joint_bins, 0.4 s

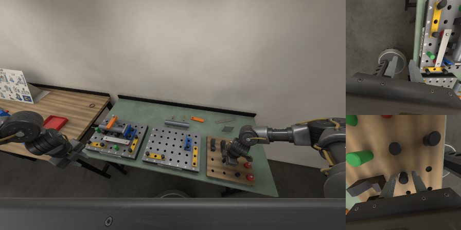R joints 64 48 -114 106 -52 -28 64, 363 -331 56, 0 0 -100, -98 19 0, 44. L joints 88 78 -112 130 -71 -16 25, 310 449 227, 0 0 -100, 91 -42 0, 32. Torso joints 941. Base. Head 0 51. Camera 126 0 811, 63 0 -78, 0 -100 0

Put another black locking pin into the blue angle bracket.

128 128 128 127 128 128 128 21 128 128 128 128 128 128 128 74 128 128 128 128 128 128
